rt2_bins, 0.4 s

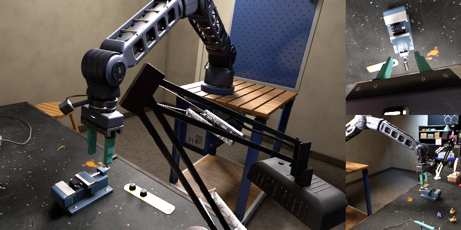R 1092 100 107, 10 0 -100, 0 -100 0, 58. Camera 1407 568 438, -74 -57 -36, -63 77 8

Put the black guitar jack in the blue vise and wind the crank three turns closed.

0 103 127 109 128 141 128 172
